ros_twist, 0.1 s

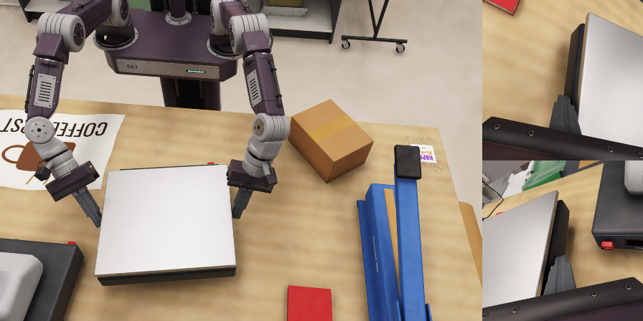R 696 -76 81, 51 53 -68, 44 -84 -32, 0. L 638 267 84, 33 -25 -91, 7 -95 29, 0. Camera 1172 304 1003, -61 -4 -79, -9 100 2

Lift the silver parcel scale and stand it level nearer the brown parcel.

right_twist: {linear: {x: -0.078, y: 0.041, z: 0.030}, angular: {x: 0.00, y: 0.00, z: 0.00}}
right_gripper: {position: 0.000}
left_twist: {linear: {x: -0.056, y: 0.038, z: 0.038}, angular: {x: 0.00, y: -0.02, z: -0.09}}
left_gripper: {position: 0.000}
